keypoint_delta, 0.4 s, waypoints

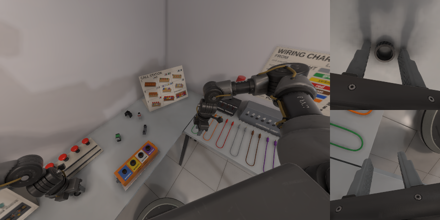R 207 585 401, -1 100 0, -5 0 -100, 40. L -444 693 107, 0 100 0, 97 0 26, 44. Base. Camera 1457, 0 71 70, 100 0 0

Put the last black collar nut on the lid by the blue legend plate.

R500500500499500500499500500 L500500500461500490539500510 B500500500
